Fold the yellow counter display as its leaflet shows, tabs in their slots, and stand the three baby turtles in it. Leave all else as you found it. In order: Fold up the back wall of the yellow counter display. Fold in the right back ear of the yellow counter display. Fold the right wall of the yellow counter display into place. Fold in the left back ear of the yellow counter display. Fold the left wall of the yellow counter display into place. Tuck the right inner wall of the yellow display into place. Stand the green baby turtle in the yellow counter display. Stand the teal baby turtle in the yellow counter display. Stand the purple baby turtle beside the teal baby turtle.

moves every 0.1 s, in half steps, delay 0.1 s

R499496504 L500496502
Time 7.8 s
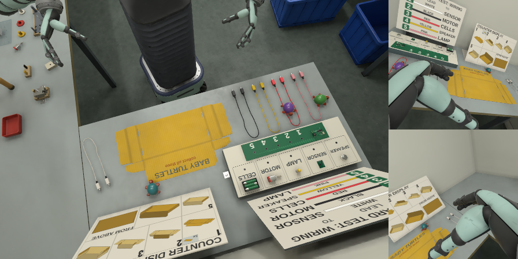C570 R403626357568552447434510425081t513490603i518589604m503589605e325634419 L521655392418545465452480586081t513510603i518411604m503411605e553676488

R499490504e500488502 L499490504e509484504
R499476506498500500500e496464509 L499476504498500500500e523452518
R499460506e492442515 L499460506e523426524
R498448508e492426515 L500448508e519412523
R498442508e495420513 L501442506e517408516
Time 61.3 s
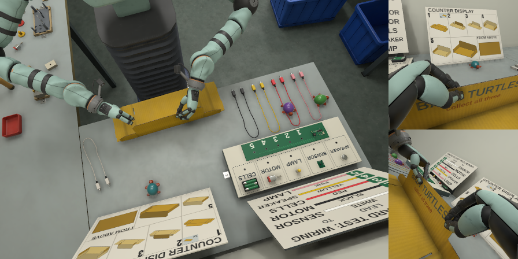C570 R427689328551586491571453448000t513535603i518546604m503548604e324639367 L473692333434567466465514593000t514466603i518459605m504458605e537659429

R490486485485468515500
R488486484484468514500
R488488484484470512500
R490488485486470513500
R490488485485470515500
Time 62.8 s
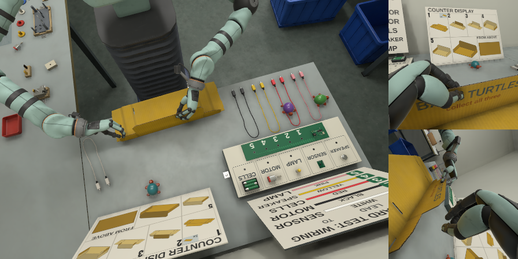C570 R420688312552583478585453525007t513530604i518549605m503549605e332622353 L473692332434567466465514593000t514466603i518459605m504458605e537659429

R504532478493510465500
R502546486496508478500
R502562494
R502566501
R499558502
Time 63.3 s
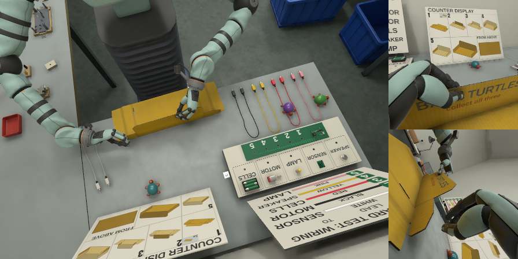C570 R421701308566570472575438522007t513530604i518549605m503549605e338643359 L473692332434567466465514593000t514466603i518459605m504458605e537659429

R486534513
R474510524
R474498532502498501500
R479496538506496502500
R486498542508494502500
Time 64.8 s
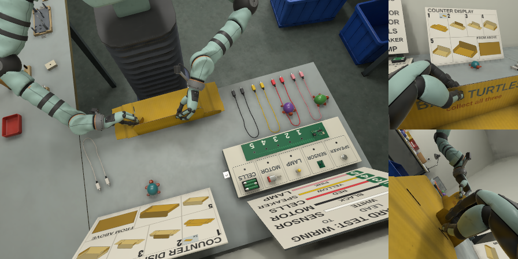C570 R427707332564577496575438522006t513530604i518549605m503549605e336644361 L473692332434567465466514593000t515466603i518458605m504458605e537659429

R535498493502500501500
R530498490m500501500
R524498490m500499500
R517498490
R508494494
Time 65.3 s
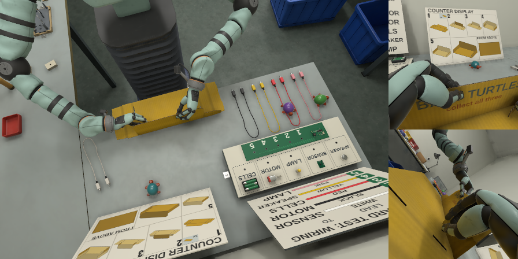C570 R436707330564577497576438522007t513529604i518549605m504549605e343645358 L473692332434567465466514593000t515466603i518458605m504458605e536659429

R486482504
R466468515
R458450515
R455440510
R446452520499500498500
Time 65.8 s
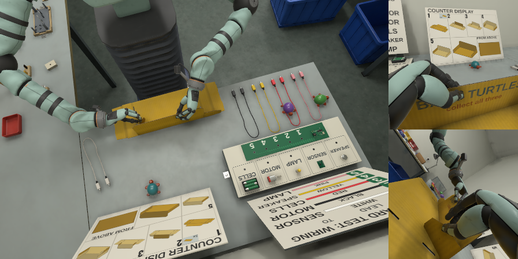C570 R429699332563577497576439522007t513529604i518549605m504549605e336640359 L473692332434567465466514593000t515466603i518458605m504458605e536659429

R436468536498502493500
R428482542498502493500
R426492539498502493500
R427514529500502494500
R428534519500500494500
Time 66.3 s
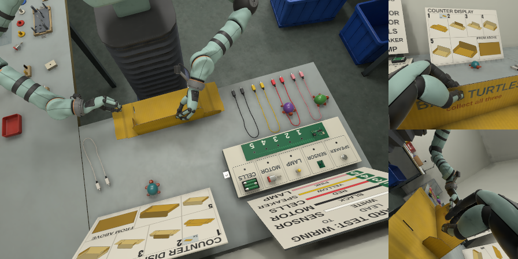C570 R411693342567574493574436521007t513529604i518549605m504549605e319632369 L473692332435567465466514593000t515466603i518458605m504458605e536659429

R432546514502500494500
R437548509501500496500
R463530504501500498500
R489508503
hold
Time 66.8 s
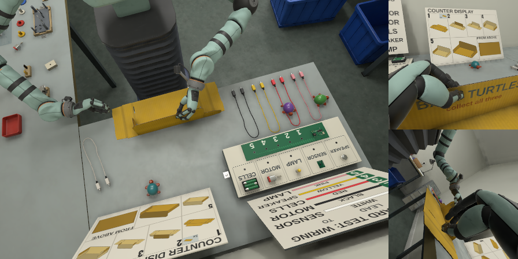C570 R396703344570571493571433521007t513529604i518549605m504549605e314636376 L473692332435567465466514593000t515466603i518458605m504458605e536659429

hold
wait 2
R503498497
hold
R502500499
hold
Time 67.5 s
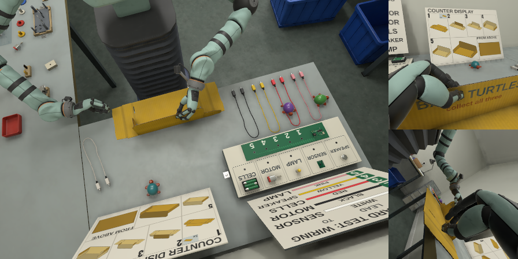C570 R396703344569572493571433521007t513529604i518549605m504549605e314636376 L473692332435567465466514593000t515466603i518458605m504458605e536659429

hold
hold
R504520509500502500500t500494500i500506500m500506500
R507540519500504500500t500491500i500509500m500509500
R513540514
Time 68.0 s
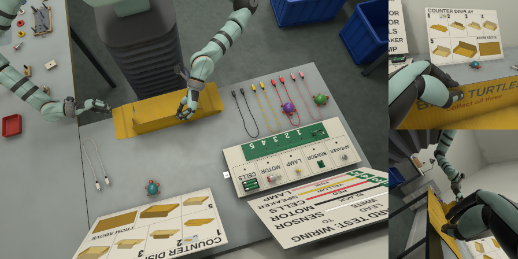C570 R397706346569572493571433520012t513527604i518552605m504552605e315638377 L473692332435567465466514593000t515466603i518458605m504458605e536659429

R519530507t500496500
R523514507
R527500508
R523488507498500506500
R517478505497500512500
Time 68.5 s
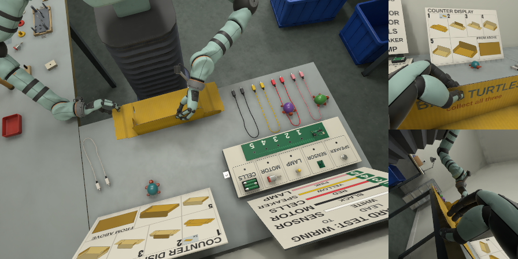C570 R402712348569572492571433520024t513521604i518558605m504558606e318644377 L473692332435567465466514593000t515466603i518458605m504458605e536659429

R513472504495500517500
R515468504494500521500
R519470506494500527500
R520476504493500531500
R515484504491500533500
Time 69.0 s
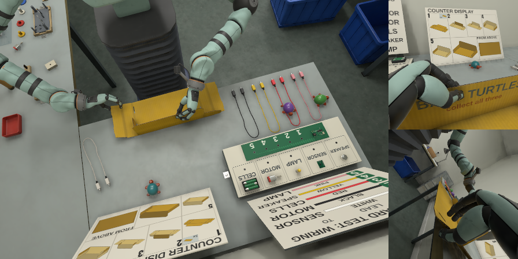C570 R406705349552584488584451523026t513520604i518558605m504558606e316634373 L473692332435567465465514593000t515466603i518458605m504458605e536659429

R512492503491500533500t500502500
R510496503490500535500
R510498503492498535500t500503500
R510498503492498535500
R508500502491500537500t500504500
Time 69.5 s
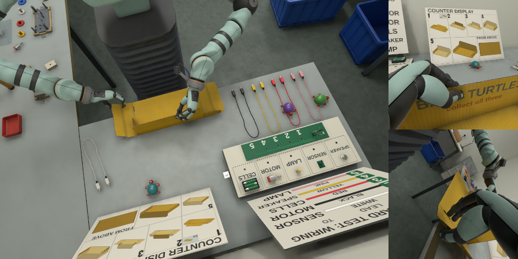C570 R408704350524595480595482526026t512519605i518558605m504558606e323618360 L473692332435567465465514593000t515465603i518458605m504458605e536659429

R505500504491500537500
R503502503491500537500t501504500
R505502504491500539500
R507502504489498538500t501504499
R509504505490498537500
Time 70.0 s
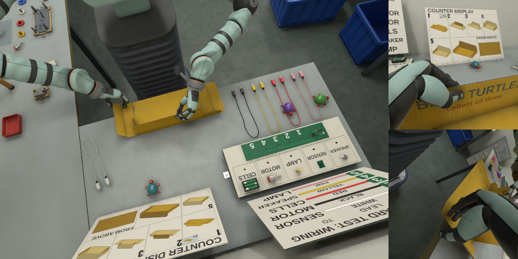C570 R408705350491595471595516525025t512520605i518558605m504558606e347601344 L473692332435567465465514593000t515465603i518458605m504458605e536659429

R512504503491500537500
R513504504491500539500t502503500e630474496
R515504504489500538500e623484506
R521506506490500537500t501502500e625484515
R525506507492500535500e624490525
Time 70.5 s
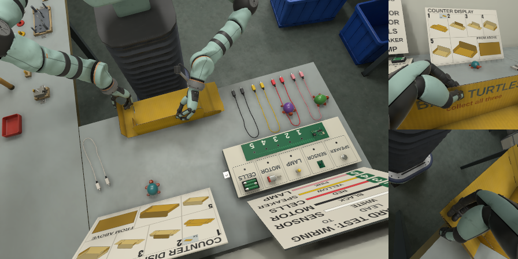C570 R410706350460584462584550522022t513522605i518557605m504558606e380592340 L473692332435567465466514593000t515466603i518458605m504458605e536659429

R531502509493500533500e611494532
R534500512492500527500e589500532
R534500512t500501500i500503501e545506517
R530502511502500501500t499500500i501504501e508516502
R519502507t499501499e495512496 L497514503
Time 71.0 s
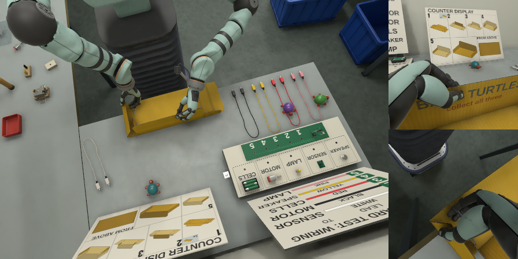C570 R417706352443571458571568519024t514521605i518556605m504558606e404591347 L473692332434567465466514593000t515465603i518458605m504458605e536660428

hold
Rt499503499i500502500
hold
Rt499504499
hold
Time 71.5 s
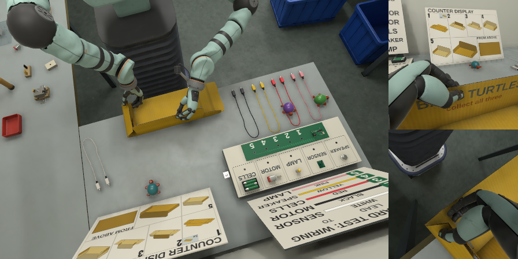C570 R419707353444572458572567519025t513520604i518558605m504558605e403593346 L473692332434567465465514593000t515465603i518458605m504458605e536659429

hold
hold
R498496501503500490500t500498499i500508500m499506499e459506482
R496494499506498481500t500491500i499515500m499513500e420516469
R492494498508498471500t500484500i499522499m500516500
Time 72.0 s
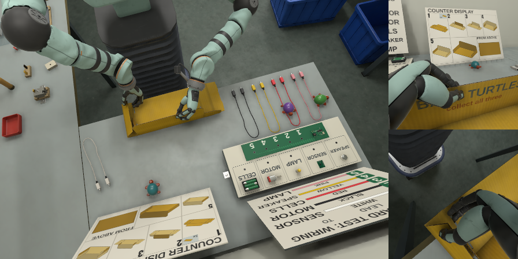C570 R419706353448575459575563520029t512519604i518560605m503561605e399593345 L473692332434567465466514593000t515465603i518458605m504458605e536660429

R492494498509500467500t500480499i499526498m500514500
R494496498508500471500t500483499i500525497
R496498499505500476500t500488499i501522497
R496498499506500481500t500497500i502518496
R496498499506500481500t500504501i502512497
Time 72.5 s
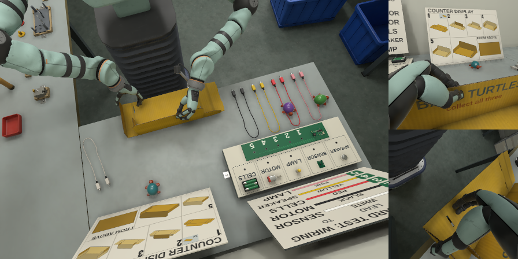C570 R418705353469588465588540524073t513494603i516584604m503577605e375598339 L473692332435567465466514593000t515465603i518458605m504458605e537660429

R498494499506500481500t500506501i501500500m500499500
R498490499506500481500t500513502i500485504m500497500
R498490499506500481500t501518501i500479504m500494500
R498490499506500479500t500501500i500491502m500502500
R492494498508500473500
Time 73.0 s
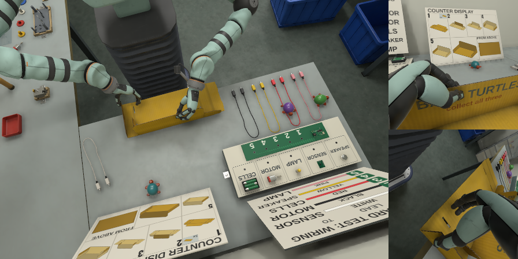C570 R418703353486594470594522526054t513508605i518575606m503573605e359602341 L473692332434567465466514593000t515466603i518458605m504458605e537660429

R487496496509500469500t500492499m500504500
R483496495509500467500t500495499
R481498494509500467500t500498500
R481498493507500467500t500501500
R483500493508500465500
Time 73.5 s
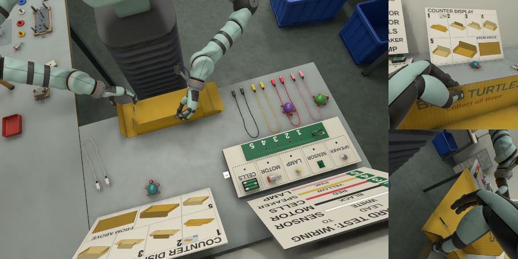C570 R415703352514596477596492526066t512499604i518577605m503578605e337610349 L473692332435567465466514593000t515466603i518458605m504458605e537660429

R487506496510500465500
R488514497509500467500
R490518497509500467500
R492518498510500465500e471574558
R494518498508502465500e483572553
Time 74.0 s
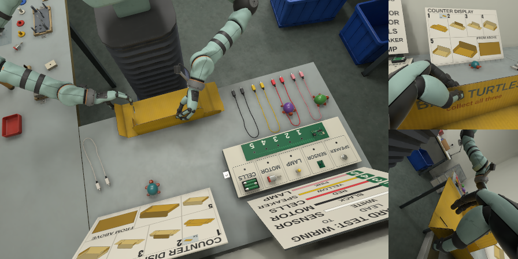C570 R413705351543589486589461525064t513501604i518577605m503578605e322626363 L473692332435567465466514593000t515466603i518458605m504458605e537660429

R494520498507502467500e494562542
R506514502507502475500e503548526
R517506505504502485500
R523500507501500490500
R525496507502500494500
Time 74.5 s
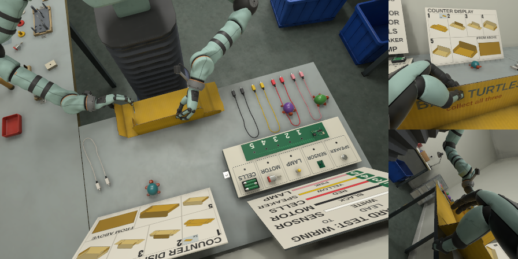C570 R414709351563577491577440521064t513501604i518577605m503578605e320641372 L473692332435567465466514593000t515466603i518458605m504458605e537660429

R517490505
R508484500
R502480499
R502476499501500498500
R501474498500500492500
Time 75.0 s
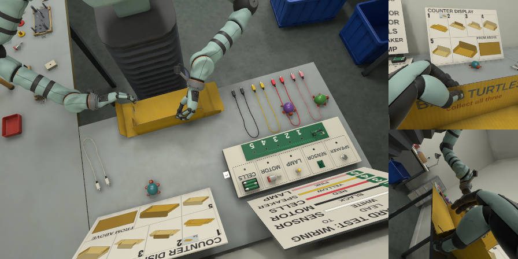C570 R417706352564576491576438520065t513500604i518577605m503578605e321641372 L473692332435567465466514593000t515465603i518458606m504458605e536660429

R501474496502500486500
R504474495505500483500t499503501
R504474493506500481500
R506476493506500479500
R510480495506500479500t499504500
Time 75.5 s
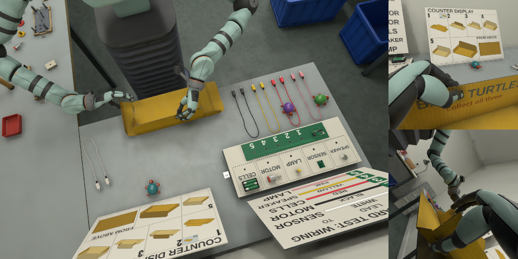C570 R418699350575566494566427518066t514499605i518577605m503578605e320642373 L473692332435567465465514593000t515465603i518457606m504457605e537660429

R513484498506500481500t498505500
R513486498505500483500
R514488496503500482500
R514492496502500484500t498504500
R513496499503500488500
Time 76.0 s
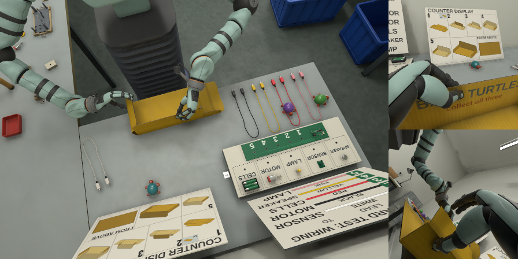C570 R422695349585552496552416514064t513501604i518577605m503578605e323647374 L473692332435567465465514593000t515465603i518458606m504457605e536660429

R512498503502500492500
hold
R504500501
hold
Rt500503501
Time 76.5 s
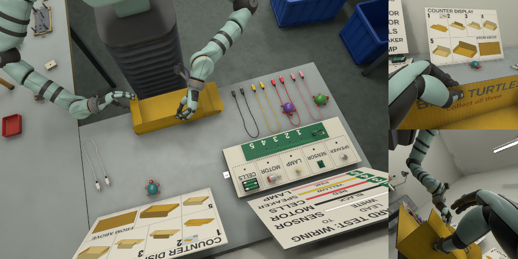C570 R423695349588548497548413513064t512501604i518577605m503578605e326650375 L473692332435567465466514593000t515465603i518458606m504457605e536660429

hold
hold
R502502501t500504500i500498500m500497500
R502506501t500509500i500492500m500492500
R500508500t500511500i500489500m500488500
R500510500t501511500i500489500m500488500
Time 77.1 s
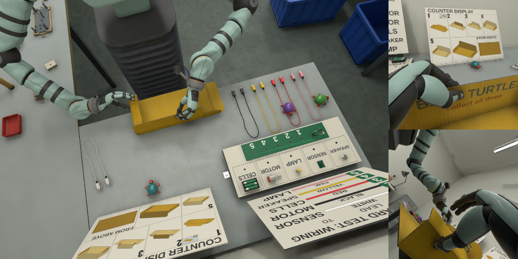C570 R423696349588548497548413513055t512504605i518572606m503572605e326651375 L472692332435567465466514593000t515465603i518458606m504457605e536660429

R498512499t501511500i500495500m500495500
R498510499t501504500i500498500
R500506500t501509499i500492499m500496499
R502502501t502523495i499482496m500490498
Rt504537486i499473491m500485495
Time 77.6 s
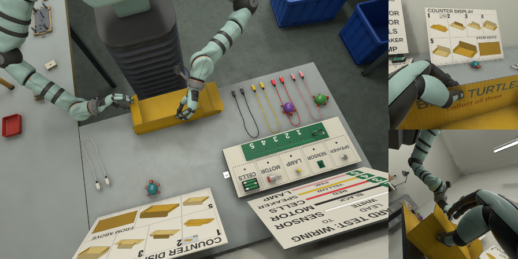C570 R421699349588548497548413513034t512515604i518560605m503562605e326652375 L473692332435567465466514593000t515465603i518458606m504457605e536660429

Rt501500500i500505501m500502501
R506496502499500502500t499487503i501515504
R508498502497500512500t499478505
R506498502494500521500t499485502
R504500501492500527500t500491501
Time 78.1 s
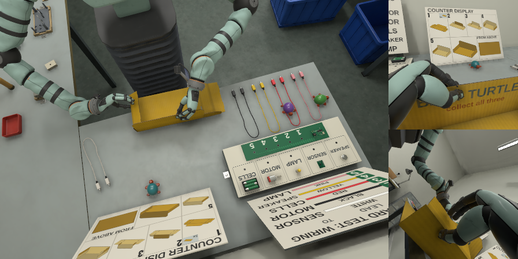C570 R422699349585553496553417515033t513516605i518561605m503562605e326651375 L473692332434567466466514593000t515465603i518458606m504457605e537659429

R506500502492500529500
R506502502491500531500t500503500
R506502502493500531500t500507499
R506502502493500531500
R506504502491500531500
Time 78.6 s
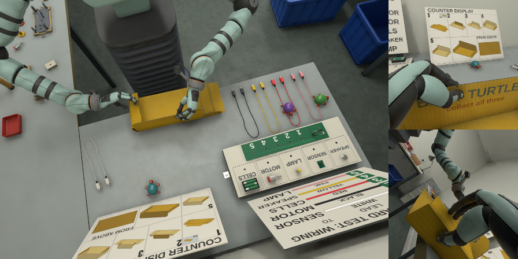C570 R423701349566574491574436520036t512514605i518563606m503562605e323642370 L473692332434567466466514593000t515465603i518458606m504457605e537659429

R506504502491498531500t500502500
R506504502491498531500t500502500
R507506504491500531500t500501500
R505508504491500531500i500499499
R506510502494500529500
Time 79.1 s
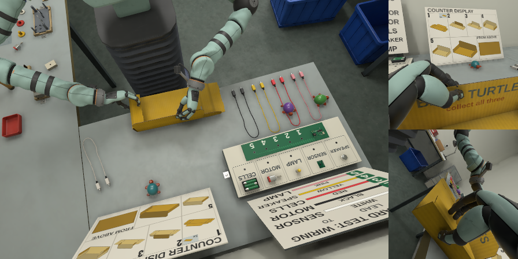C570 R424703349542589484589462524033t513517604i518563605m503562605e327631360 L473692332435567466466514593000t515465603i518458606m504458605e537659429

R506512502495500524500i500497500
R504512501494500519500i500496500
R502514501497500518500 L499514496502498499500
R502514499496498522500i501496500 L499514496
R504508499493498525500i501497500
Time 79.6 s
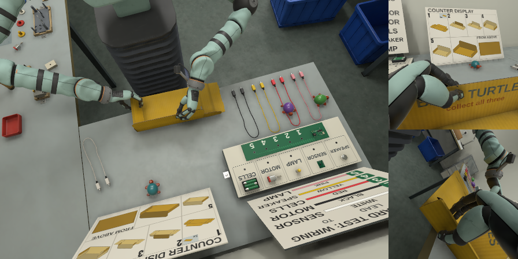C570 R424706350524595480595482525033t513517604i517562605m503562605e336622351 L473692332435567465465514593000t515465603i518458606m504457605e536660429

R506506502492500529500
R506506502494500529500i500499500
R502502501496500520500
hold
Ri500501500 L498512501
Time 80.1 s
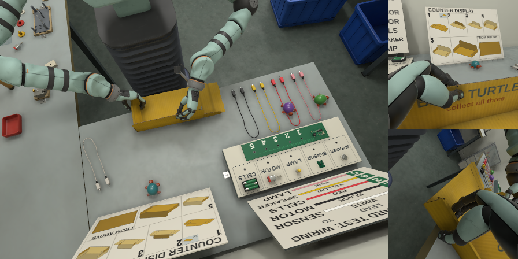C570 R425708350504597474596503526032t513517604i518560605m503562605e351612343 L473692332435567465465514593000t515465603i518458606m504457605e536660429

hold
Rt500502500m500497500
R498500499499500502500t500505500m500495500
R496502499m500495500
R492502498t500504500i500501500m500495500
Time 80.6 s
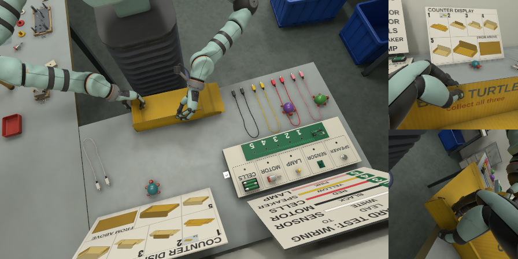C570 R425708349503597474596504526028t513520604i518562605m503559605e352612343 L473692332435567465465514593000t515465603i518458606m504457605e536660429

R490500497501500496500t500504500m500500499
R490498497503500488500t500504500m500500499
R488496497506500481500
R488496499504500478500t500503500m500499500
R490498499504500478500t500503500m500499500
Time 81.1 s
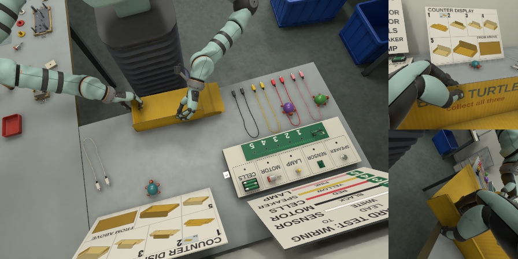C570 R423708349512597477596494526024t513525604i518564605m503561605e345615345 L473692332435567465465514593000t515465603i518458606m504457605e536660429

R492498498506500479500t500503500i499500500m500499500
R494496498506500481500t500503500i499500500
R494498498502500484500t500503500i500500501
R494498498503500490500t500503500i501500500
R496498499501500496500t500503500
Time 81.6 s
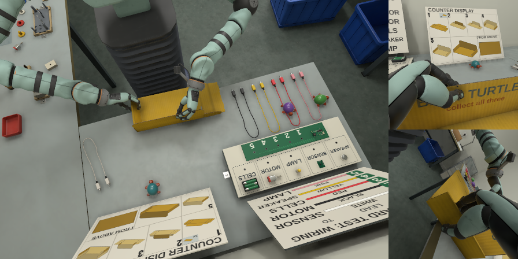C570 R422708349528594481594477526022t513530604i517565606m503563606e333624353 L473692332435567465465514593000t515465603i518458606m504457605e536660429

R498498499500500500500t500503500
Rt500503500i500499500
Rt499503500
Rt499503500
Rt500504500
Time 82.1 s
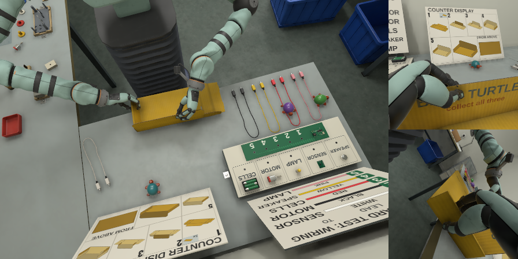C570 R421708349528594481594477526018t513534604i518565606m503563606e333624354 L473692332435567465465514593000t515465603i518458606m504457605e536660429

Rt501508497i499493499m500494498
R500498500499502502500t503521489i499483496m501489496
R504498501497500512500t505532478i499474492m501484494
R507498504493500525500t506533476i499474491m501484494
R510500503491500533500t506533476
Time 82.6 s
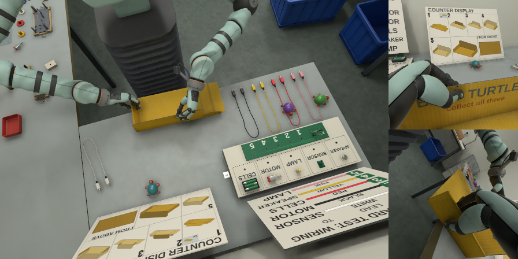C570 R421708349522595480595483526009t513538603i517560605m504560605e335622352 L473692332435568465465514593000t515465603i518458606m504457605e536660429

R508502502491500533500
R502502501497500512500t506535475
R498502499504500487500t506536474i502479492m500488496
R496500499508500473500i502482493m500492497
R496496499509500469500t505533476i501483494m500492498
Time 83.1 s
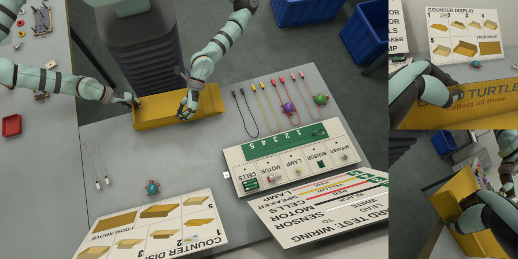C570 R422708349515596477596491526000t514541602i516553603m504553603e343616347 L473692332435567465465514593000t515465603i518458606m504457605e536660429

R498496499506500479500
R500496500503500488500t504531477i500481492m500489496
hold
hold
R504496501498500506500t503526482i500482493m500490496
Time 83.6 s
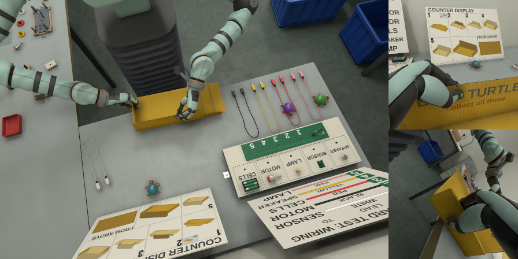C570 R421708349528594481594477526000t514543602i517555604m503555605e333624353 L473692332435567465465514593000t515465603i518458606m504457605e536660429

R504496501497500510500t501512494i500492498m500495499
R504496501497500512500t500499500i500501500m500501500
R502496501497500510500t500499500i500501500
R502494501497500510500t500499500i500502500m500502500
R502492501497500510500t500499499i500502500m500502500
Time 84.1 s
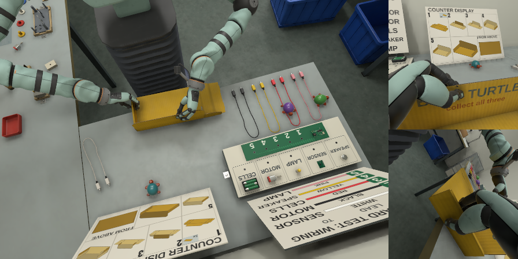C570 R421708349520596479596486526004t514540602i517557605m503557605e337620350 L473692332435567465465514593000t515465603i518458606m504457605e536660429

R502486501t500496500i500504500m500504500
R499478502t499480501i500511500m500510500
R499466502501500498500t499473501i500513500m500511500
R500456500501500496500t499480501i501508500m500507500
R498450499502500492500t500490501i501502501m500502501
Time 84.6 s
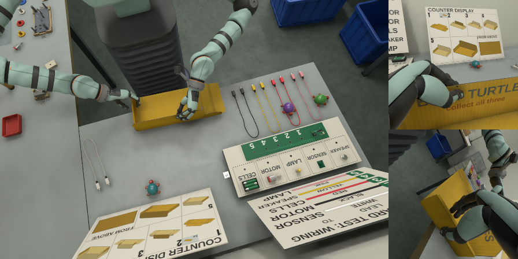C570 R421701349518596478596488526037t513519604i517569605m503568605e339613348 L473692332435567465465514593000t515465603i518458606m504457605e536660429

R498444499503500488500i501498501m500498501
R501430496505504491500i500497500m500497500
R505422495508508494500i500496500
R515446492513516491500
R520478487517524490500
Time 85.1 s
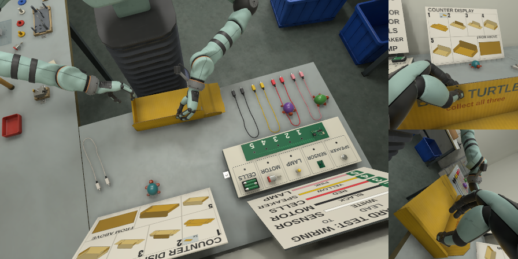C570 R422684348524595482596480521040t513513605i518567605m503566605e334601350 L473692332435567465465514593000t515465603i518458606m504457605e536660429

R521494483520526489500
R523496484520526487500
R523496486520526487500
R523494486520526487500
R521494485520526489500
